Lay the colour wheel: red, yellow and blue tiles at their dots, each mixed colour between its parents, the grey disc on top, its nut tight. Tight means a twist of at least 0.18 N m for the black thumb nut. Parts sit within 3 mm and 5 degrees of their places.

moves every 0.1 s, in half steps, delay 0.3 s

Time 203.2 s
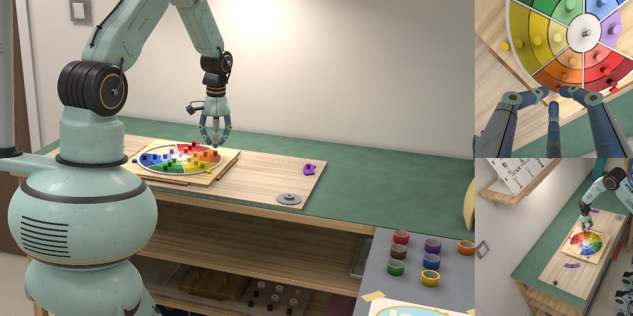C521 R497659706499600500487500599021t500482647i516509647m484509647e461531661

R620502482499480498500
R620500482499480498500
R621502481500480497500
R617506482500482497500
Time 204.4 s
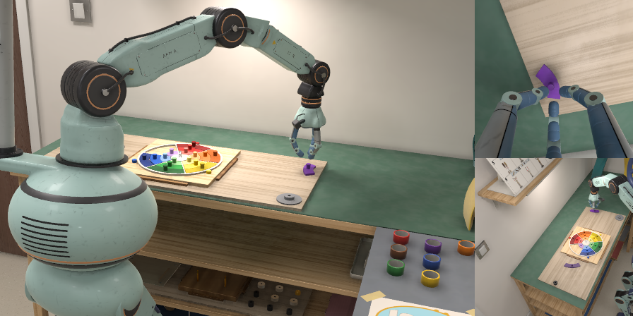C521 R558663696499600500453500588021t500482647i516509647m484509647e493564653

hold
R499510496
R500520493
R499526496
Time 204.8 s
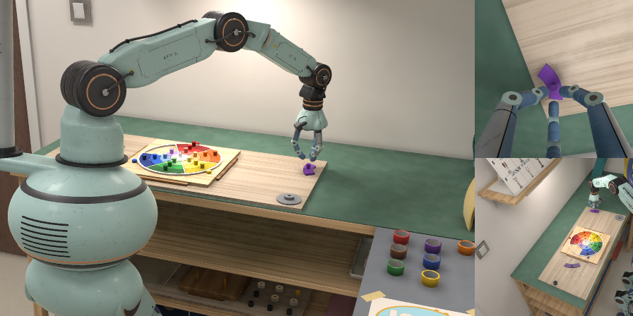C521 R559664696500600500453500588021t500482647i516509647m484509647e493564653

R500524500
R500518500
R502512499
R500506500
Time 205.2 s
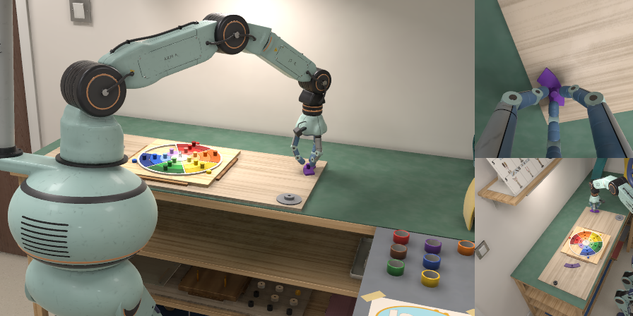C521 R559669695500600500453500588021t500482647i516509647m484509647e494566653

R500502500
hold
hold
Rt500505500i496497500m505497500
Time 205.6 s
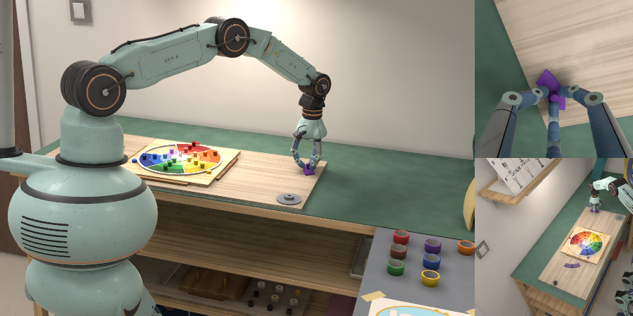C521 R559671695500600500453500588021t500482647i516509647m484509647e494567653

R500502500
Rt500505500i495497500m505497500
Rt500505500i495497500m505497500
Rt500501499i499500499m502499499
R500498500t500505497i493496496m507496496
R500488500t500509495i488493492m512493492
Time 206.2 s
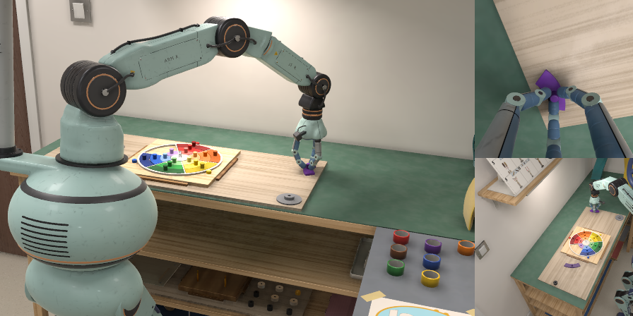C521 R559671695500600500453500588011t500487647i512507648m488506648e494568653

R498472501t500512494i484491490m515492490
R488460501i485492491
R472454506500504500500
R447458513500510500500m514493492
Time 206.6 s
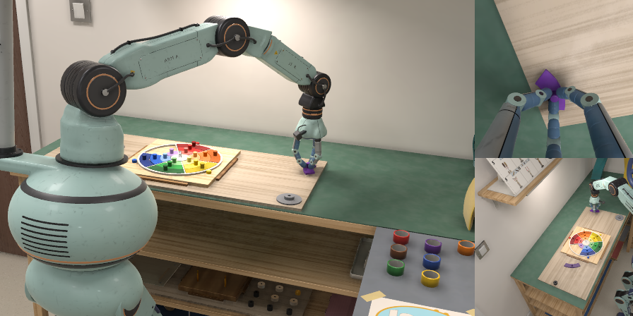C521 R559669695500600500453500588008t500488646i511506646m490505646e494565653

R423468518500514500500
R404480520500516500500
R393492521498518501500
R390500523500518503500
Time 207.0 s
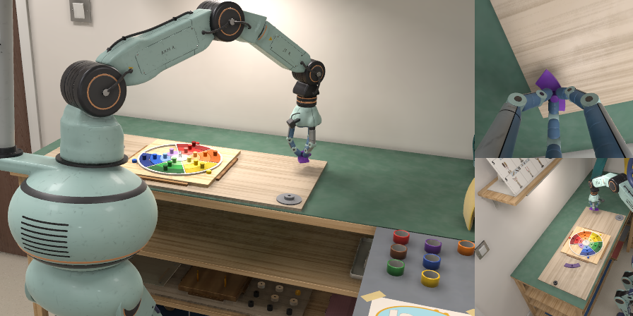C521 R550660697500600500458500591007t500489646i511506646m490505646e486551654

R387502526501520502500
R387500526500520500500
R385500524498520501500
R390500523500520503500
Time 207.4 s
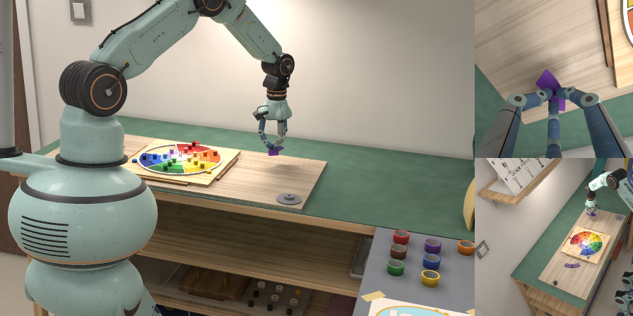C521 R523658703501600501473500596007t500489646i511506646m490505646e474539658

R391500522500518503500
R387500523498518501500
R388500524500520500500
R385498524501520502500
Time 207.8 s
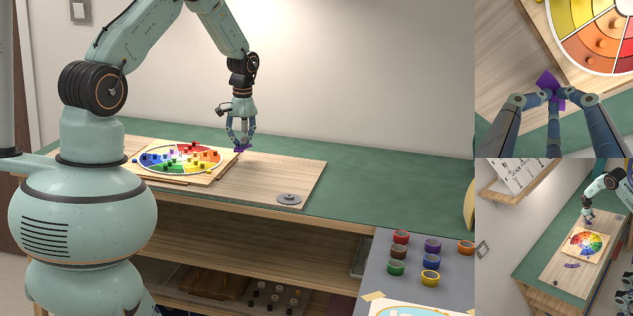C521 R501658708501600500486500599007t500489646i511506646m490505646e461532662

R387498523501518502500
R387498523500520503500
R391500522500520503500
R396504521501518502500
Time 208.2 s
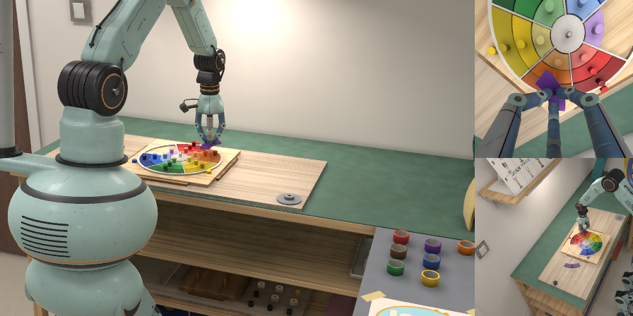C521 R476658713501600500501500600007t500489646i511506646m490505646e449528665

R413506518500514500500
R440512513500510500500
R466518508500506503500
R484522505
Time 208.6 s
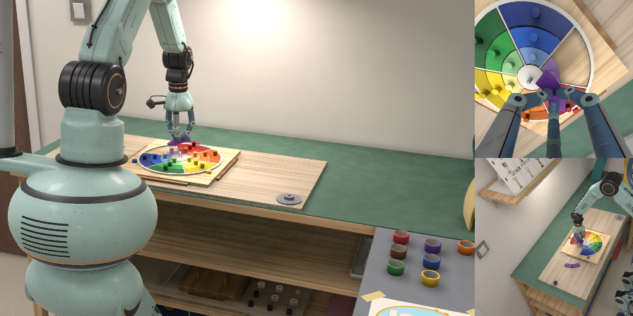C521 R451659719501600500516500599007t500489646i511506646m490505646e438527668

R497522502
R500520500
R500514500
R500506500
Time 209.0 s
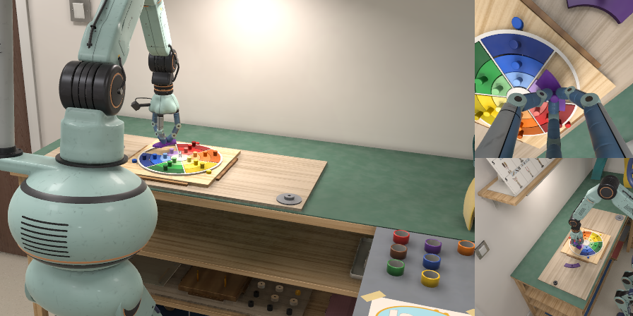C521 R446663720500600500519500598007t500489646i511506646m490505646e437530671

hold
hold
hold
R502504499
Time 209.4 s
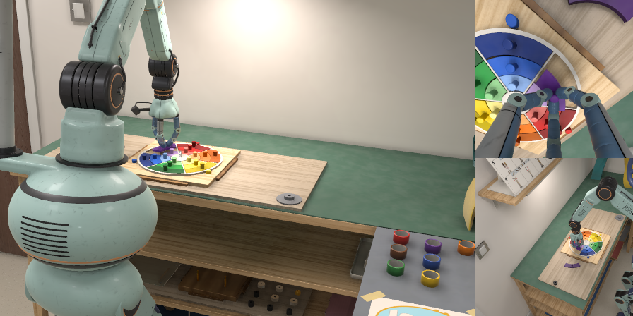C521 R446665720500600500518500598007t500489646i511506646m490505646e437531671

R503510498
R503512498
R502512499
R503510498
R505506496502498499500
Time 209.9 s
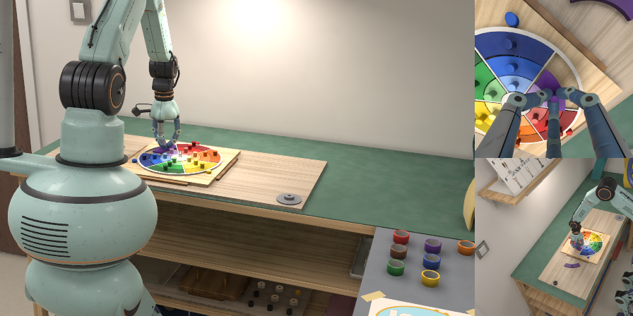C521 R447667720500600500518500598007t500489646i511506646m490505646e437532672

hold
R502502499500500500500
R500502500
hold
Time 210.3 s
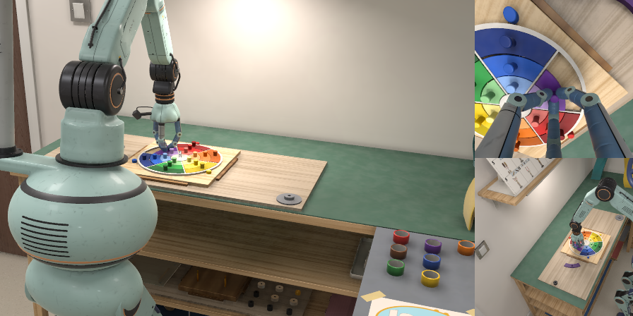C521 R447668719500600500517500598007t500489646i511506646m490505646e438533672

Rt500508496i489493494m510495494
Rt500503498i496498498m504498498
Rt500499500i501501500m499501500
R500504500t500497500i503502500m497502500
Rt500495500i504502500m496502500
hold
R500500500i503502501m497502501
R502484499t500497501i503502501m497502501
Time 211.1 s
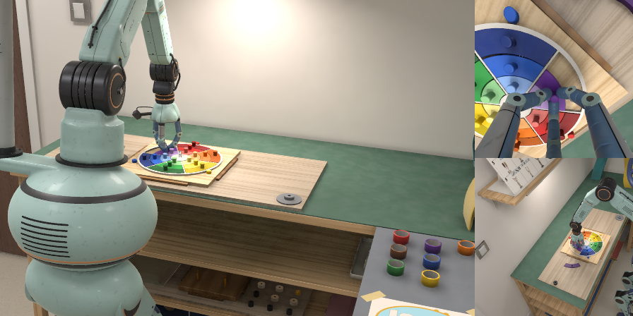C521 R447668719500600500518500598010t500488645i513507646m489506646e438533673

R499468498
R486456501500494500500i501500500
R469456506500486500500
R442472509500472500500t500499500
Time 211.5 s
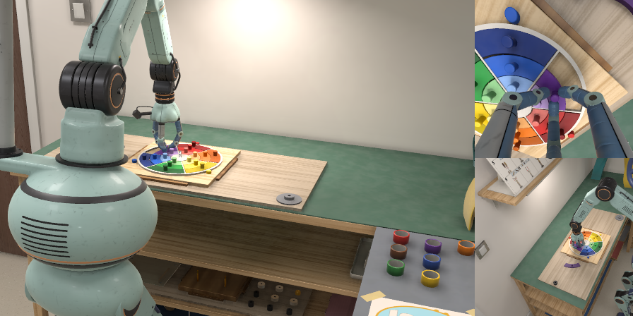C521 R447665719500600500518500598019t500483646i516509646m485508646e437530671

R414492512500458500500m499501500
R392502516499448498500i500501500
R382504517498444501500
R386510516498444501500
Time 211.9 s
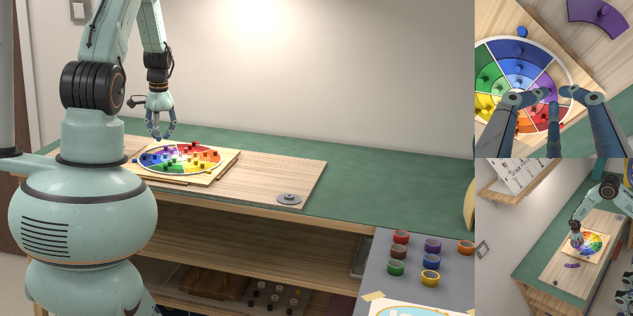C521 R438658721500600501502499600020t500482646i516509646m485509646e430526669

R404516515500452500500
R434518509501468502500
R461518505501482502500
R482514503501490502500
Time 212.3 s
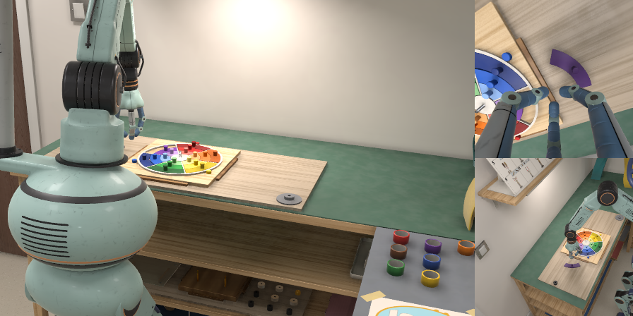C521 R413660724501600500462501592021t500482646i516509646m484509646e418530672

R494510502
hold
hold
hold
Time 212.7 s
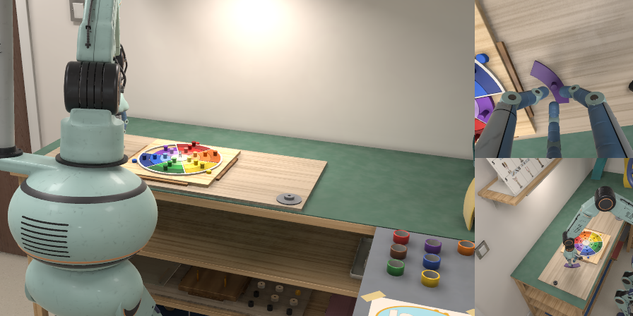C521 R406664726500600500450500586021t500482646i516509646m484509646e415532674

R500510497
R499522496
R500526497
R500524500
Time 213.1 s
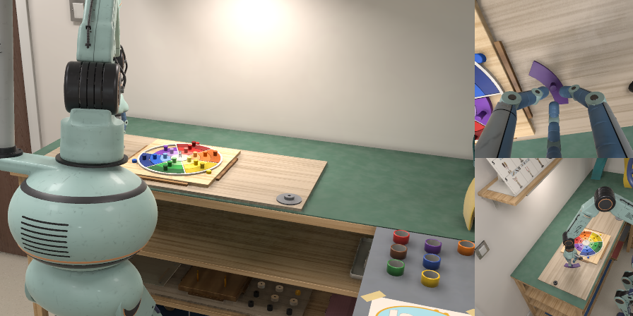C521 R406665726500600501450500587021t500482646i516509646m484509646e415532674

R500520500
R500512500
R500506500
hold
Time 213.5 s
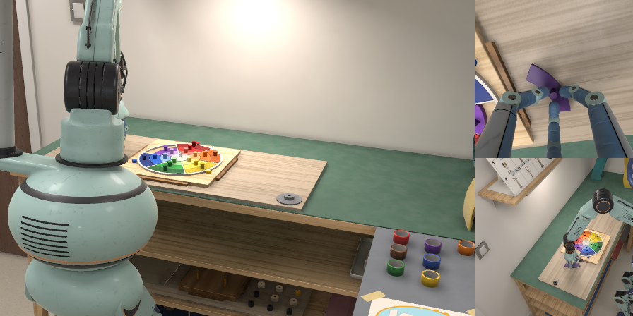C521 R405670725500600500450500587021t500482646i516509646m484509646e415536677

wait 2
Rt500504500i497498500m504498500
hold
R500502500i497498500m504498500
Rt500504500i496498500m504497500
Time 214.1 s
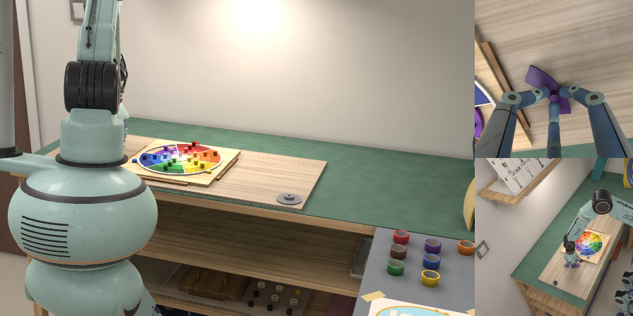C521 R405671725500600500450500587020t500483646i516509646m484509646e415536677

Rm504497500
R500498500t500499500i496498500m504497500
R500486500t500502499i497498498m503498498
R500474500500502500500t500507497i492495495m508496495
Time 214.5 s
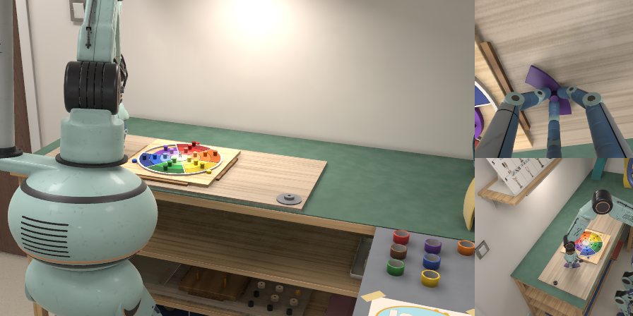C521 R405671725500600501450500587011t500487647i513507647m489507647e415536677

R508462501500508500500t500512494i487493492m513493491
R520454503498514501500t500512494i486492492m514492491
R538456501498528501500
R556466501499542498500
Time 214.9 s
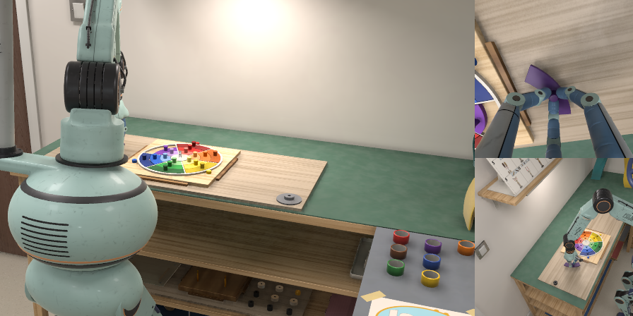C521 R406667725500600501451499587009t500487646i511506646m490506646e416533675

R568480501499552498500t500510495
R578494501500558500500
R581500501500562500500
R578500501500560500500
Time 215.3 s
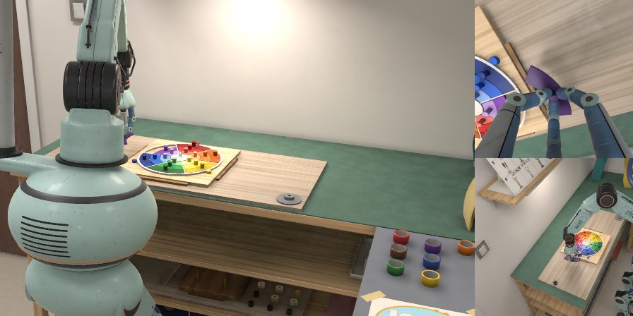C521 R415658726500600500474500597007t500488646i511506646m491505646e422528671

R573502500500556500500
R561506501499546498500
R544512502500532497500
R526518501502520499500
